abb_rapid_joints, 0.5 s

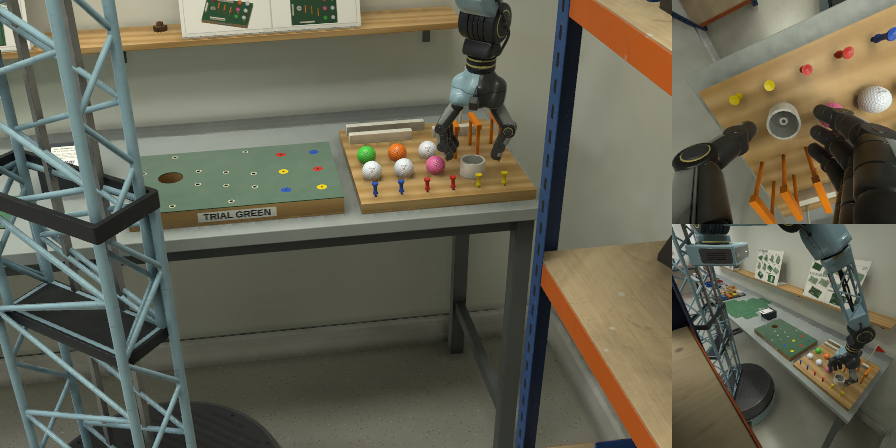R joints 46 85 23 73 -44 32 -109, 682 -379 63, -1 3 -100, -25 97 3, 72, tips 0 -49 176, 30 46 178, 0 46 178, -30 46 178. Torso joints 894. Base. Camera -861 -1033 832, 73 48 -50, 53 -85 -3
MoveAbsJ [46.1,84.5,22.6,73.1,-43.7,32.1,-108.6], vmax, fine, tool0;
g_MoveTo 71.9;
Set_thumb [0.0,-48.8,175.7];
Set_index [30.3,46.4,177.7];
Set_middle [0.0,46.4,177.7];
Set_ring [-30.3,46.4,177.7];
Set_torso [893.7];
Set_base [0.0,0.0,0.0];

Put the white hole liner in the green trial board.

MoveAbsJ [45.4,86.9,22.0,70.9,-43.9,31.3,-108.5], vmax, fine, tool0;
g_MoveTo 49.8;
Set_thumb [0.0,-36.4,175.7];
Set_index [30.3,33.8,177.8];
Set_middle [0.0,33.8,177.8];
Set_ring [-30.3,33.8,177.8];
Set_base [-0.1,0.0,0.0];
